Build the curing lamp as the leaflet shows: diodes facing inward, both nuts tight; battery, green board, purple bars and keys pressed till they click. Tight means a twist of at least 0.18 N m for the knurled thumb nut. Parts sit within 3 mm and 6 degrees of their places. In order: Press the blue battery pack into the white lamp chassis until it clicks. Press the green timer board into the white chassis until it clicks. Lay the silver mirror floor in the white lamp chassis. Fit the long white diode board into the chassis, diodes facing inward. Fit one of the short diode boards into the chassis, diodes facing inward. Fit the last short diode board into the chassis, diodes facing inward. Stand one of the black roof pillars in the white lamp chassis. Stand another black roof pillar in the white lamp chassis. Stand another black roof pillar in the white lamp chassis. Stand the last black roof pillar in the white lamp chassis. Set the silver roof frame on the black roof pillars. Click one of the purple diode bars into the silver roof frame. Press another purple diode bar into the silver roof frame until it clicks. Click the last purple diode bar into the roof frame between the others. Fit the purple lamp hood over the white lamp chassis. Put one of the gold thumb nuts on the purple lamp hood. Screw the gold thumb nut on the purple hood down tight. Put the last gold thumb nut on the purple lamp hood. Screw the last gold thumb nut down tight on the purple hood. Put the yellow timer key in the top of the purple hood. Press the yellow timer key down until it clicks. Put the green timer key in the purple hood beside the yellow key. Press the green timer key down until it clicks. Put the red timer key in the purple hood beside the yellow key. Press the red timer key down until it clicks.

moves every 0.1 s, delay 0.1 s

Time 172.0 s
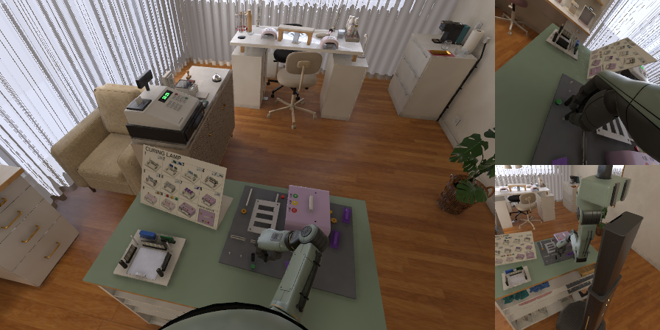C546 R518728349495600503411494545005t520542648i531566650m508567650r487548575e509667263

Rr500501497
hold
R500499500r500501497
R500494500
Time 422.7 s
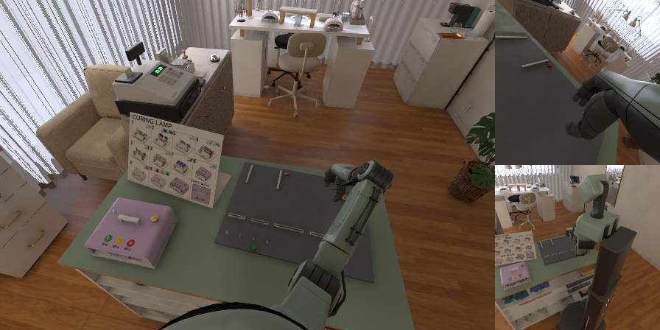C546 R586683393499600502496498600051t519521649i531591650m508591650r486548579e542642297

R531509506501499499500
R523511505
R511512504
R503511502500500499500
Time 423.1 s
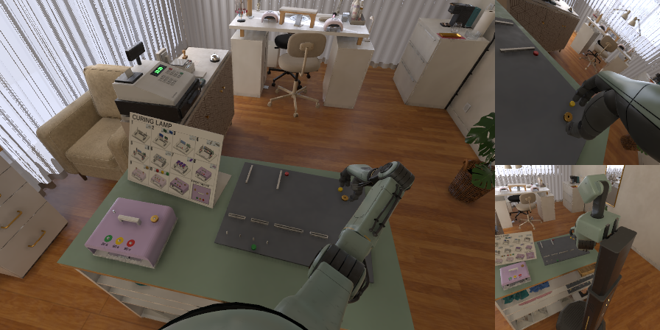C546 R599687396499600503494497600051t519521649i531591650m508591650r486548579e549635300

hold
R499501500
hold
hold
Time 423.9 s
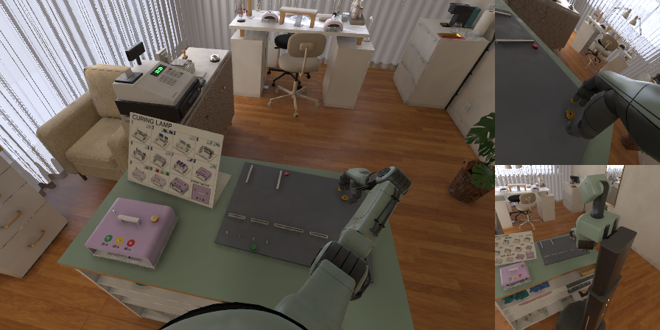C546 R599694397500600503494497600044t519525649i531588650m508588650r486548579e549634301

R500512500t500510500i500489500m500489500
R500507500t500510500i500489500m500489500
R500503500m500493500
Rt500502499i499499499m500499499
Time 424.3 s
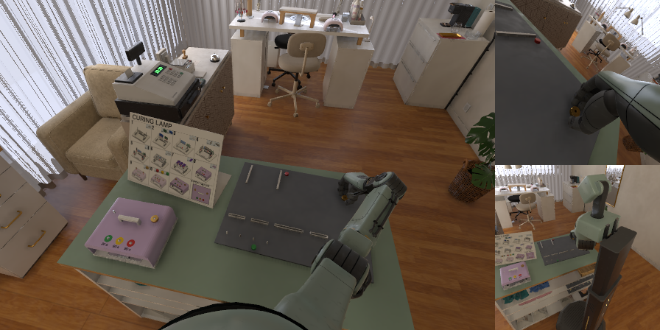C546 R599698397500600503493497600020t519536649i531575650m508576650r486548579e549634301

Rt501506498i499499499m499498498r500501497
Rt501510497i499498499m499496498r500500496
Rt501509497
Rt500509498i499495499m500495499r500500497
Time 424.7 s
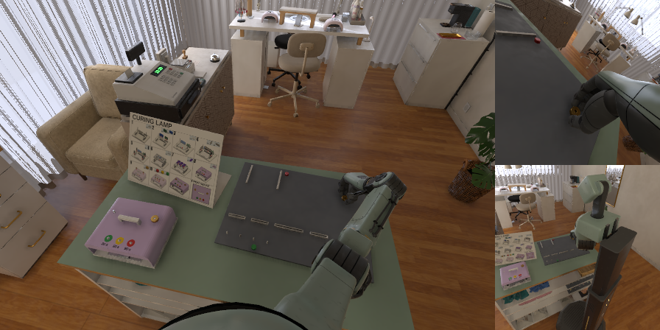C546 R599698397500600503493497600018t520538648i531576650m508575649r486549576e549634301

Rm500495498r500500497
Rr500500497
R500499500r500501497
R500496500r500501497
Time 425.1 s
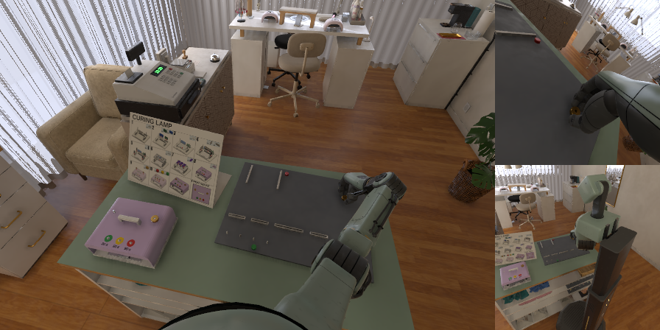C546 R599698397500600503493497600018t520538648i530575650m508575649r486548573e549634301

R500492500
R500490500i500496499r500501497
R499494499
hold
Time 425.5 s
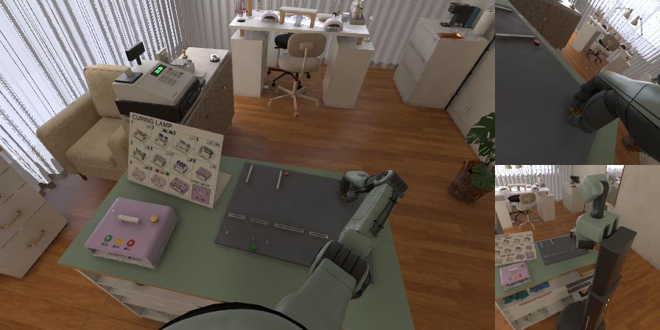C546 R599695397500600503493497600018t520538648i531575650m508575649r486550569e549635301

R500500500t500510498i499495499m500495499r500502498
hold
hold
hold
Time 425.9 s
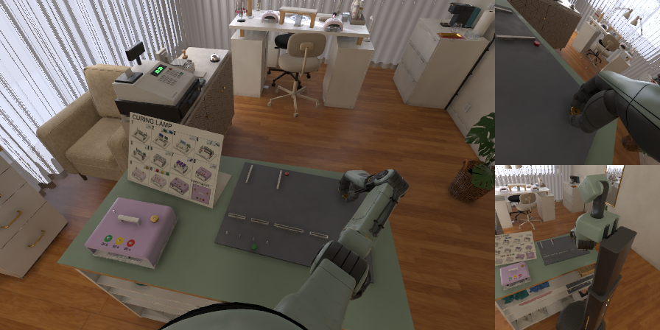C546 R599695397500600503493497600018t520538649i531575650m508575650r486552567e549634301

R498493500
R496486500
R489480498
R480477497
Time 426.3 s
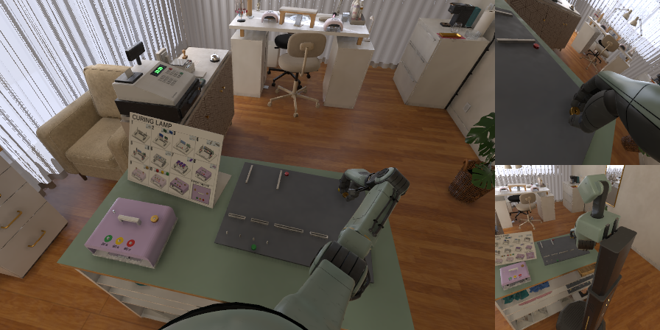C546 R598691397500600503494497600018t520538649i531575650m508575650r486552567e547637300

R470475496
R461475495
R452477494t499510497
R445478494
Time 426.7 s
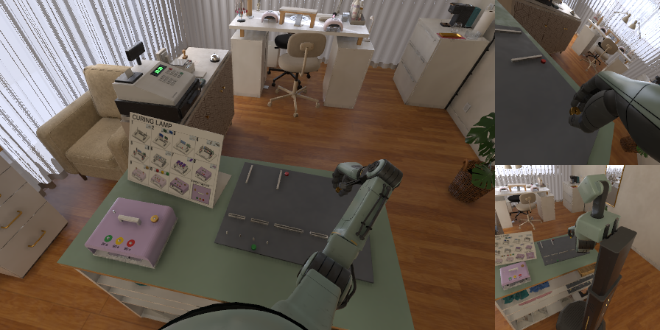C546 R583680395500600504494497600018t520538649i531575650m508575650r486552567e537646296

R441480493
R440482492
R439485492
R439487493500500500500
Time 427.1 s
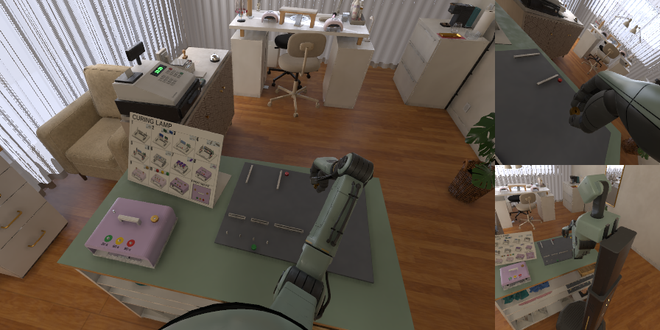C546 R558671391501600504494496600018t519538648i531575650m508575650r486552567e524654291

R438488493
R438489492
R438491492
R438492492
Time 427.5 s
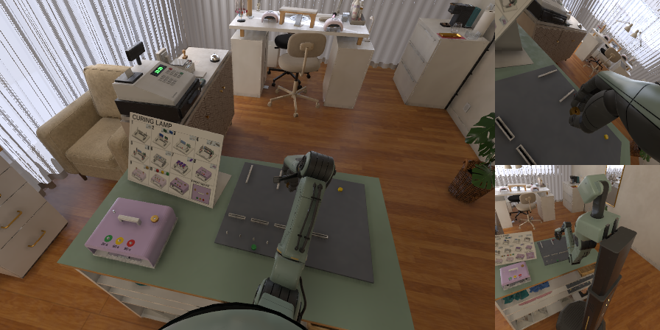C546 R531666388501600504494496600018t519538648i531575650m508575650r486552567e512659287

R438492492
R438493492
R438494492
R438494492
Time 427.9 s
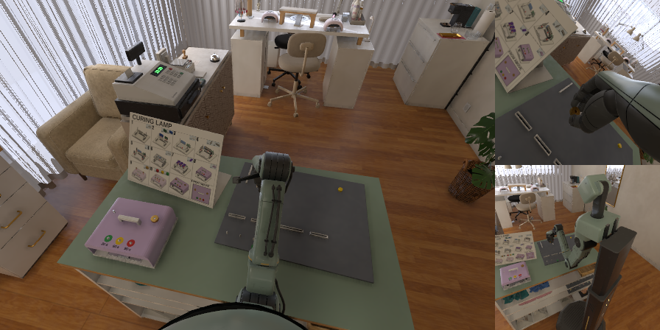C546 R503663384501600504494496600018t519538648i531575650m508575650r486552567e501661285

R439494492
R439495493
R439497492
R438497492500500500500
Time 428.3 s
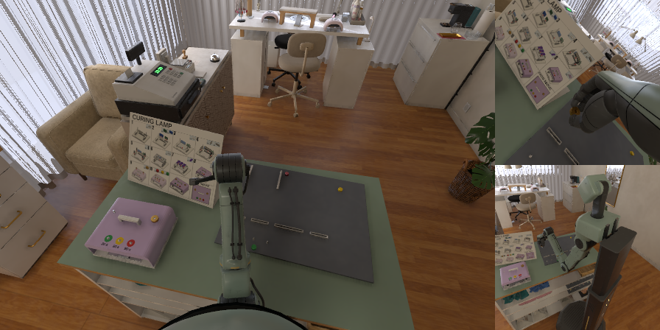C546 R476661380501600504494496600018t519538648i531575650m508575650r486552567e490661284

R438497492
R438497492
R439499492
R439499492
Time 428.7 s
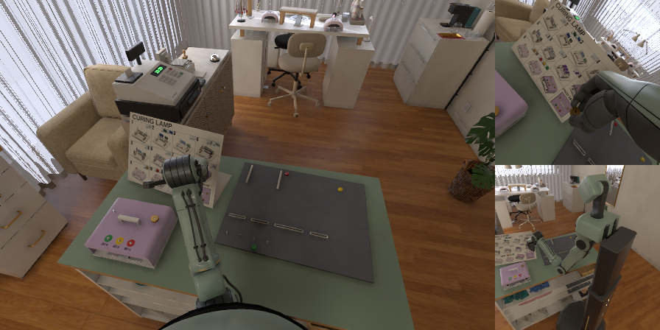C546 R449660376502600504494496600018t518538648i531575650m508575650r486552567e479659284

R439500492
R439501492
R438502492
R438504492
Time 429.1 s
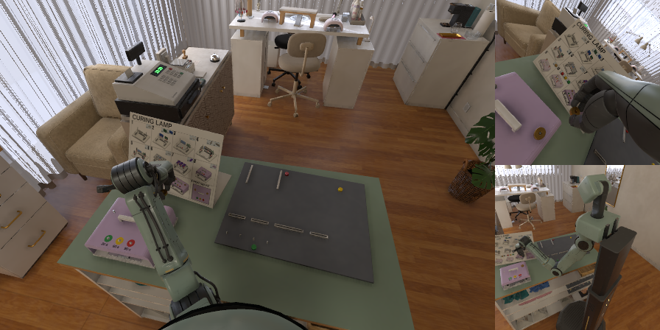C546 R422660373502600504494496600018t518538648i531575650m508575650r486552567e466655285

R441507492501499500500
R443509492
R449510493
R457512494
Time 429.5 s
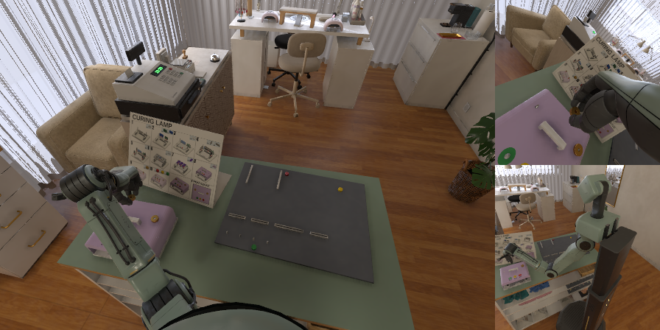C546 R395664369503600504494496600018t519538648i531574650m508575650r486552567e453649285

R467514496
R477516497
R488515499
R496513500
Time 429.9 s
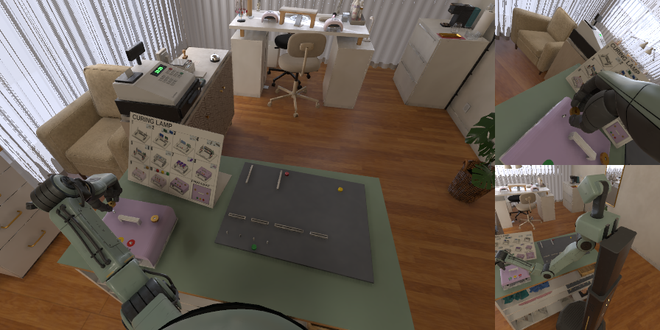C546 R382670367502600504494496600018t519538648i531574650m508575650r486552567e448647284

R500508500
R501503500
hold
hold
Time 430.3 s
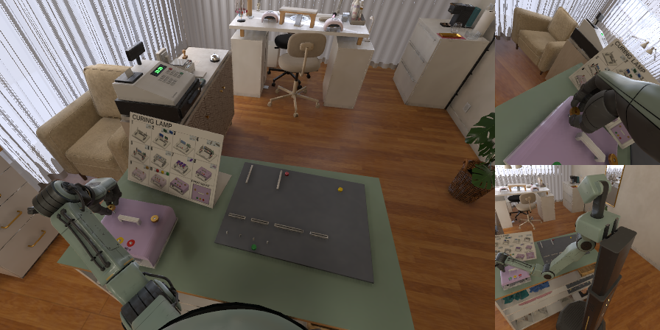C546 R381673367502600505493496600018t518538648i531574650m508575650r486552567e449647284

R501502500499500501500
R501504499499501502500
R501505500499501502500
R501505500
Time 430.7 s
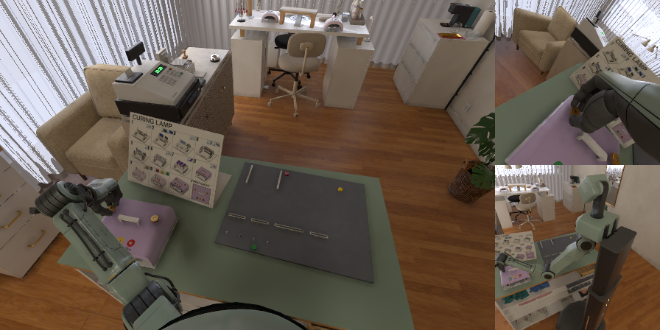C546 R382674367500600503494497600018t518538648i531574650m508575650r486552567e450648283

R501504500
R500504500
R500504500t501509497m500494497
R500503500
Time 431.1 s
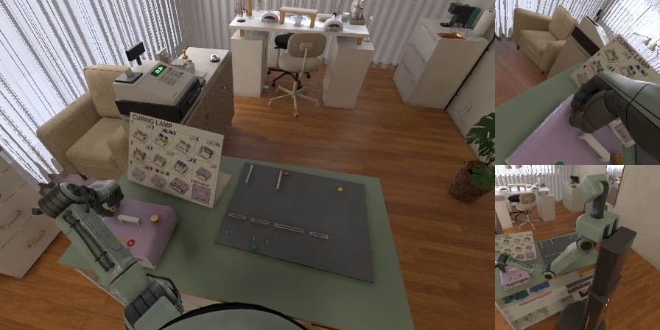C546 R382676367500600503494497600018t518538648i530574650m508575650r486552567e450648283

R500502500
hold
hold
R500501500500509500500
R500502499500520500500
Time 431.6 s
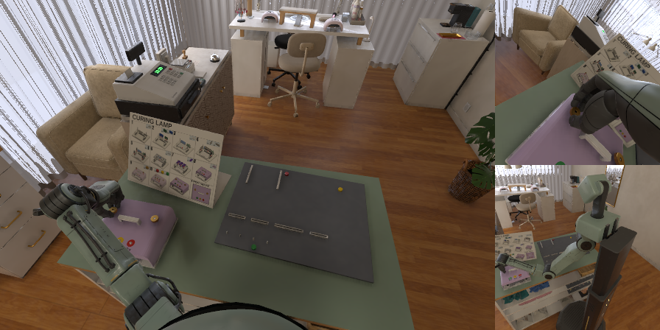C546 R382677367499600503496497600018t518538648i530574650m508574649r486552567e449648283

R499502499500529499500
R499502500500535499500
R499501500500535499500
R499501500500532499500t502511497
